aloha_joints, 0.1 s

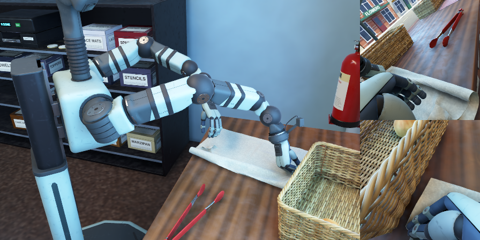R joints 111 16 16 52 56 -25 120, 644 -451 31, 71 -32 -63, -70 -43 -57, 0, tips 11 38 105, 18 42 105, 4 42 106, -11 38 102. L joints 111 2 63 78 18 -36 -67, 453 -154 70, -24 -10 -97, -10 99 -8, 37, tips 12 -15 105, 18 -64 105, 3 -65 105, -11 -65 102. Torso joints 606. Camera -61 -1083 673, 36 81 -46, 91 -42 -4
[1.942, 0.030, 1.094, 1.357, 0.309, -0.620, -1.166, 0.46, 0.012, -0.015, 0.105, 0.018, -0.064, 0.105, 0.003, -0.065, 0.105, -0.011, -0.065, 0.102, 1.936, 0.274, 0.277, 0.907, 0.979, -0.432, 2.098, 0.00, 0.011, 0.038, 0.105, 0.018, 0.042, 0.105, 0.004, 0.042, 0.106, -0.011, 0.038, 0.102, 0.606]

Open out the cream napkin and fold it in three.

[1.970, -0.013, 1.059, 1.341, 0.279, -0.646, -1.260, 0.47, 0.012, -0.014, 0.105, 0.018, -0.065, 0.105, 0.003, -0.065, 0.105, -0.011, -0.066, 0.102, 1.936, 0.274, 0.277, 0.907, 0.979, -0.432, 2.098, 0.00, 0.014, 0.052, 0.100, 0.017, 0.033, 0.102, 0.003, 0.037, 0.103, -0.011, 0.038, 0.102, 0.606]
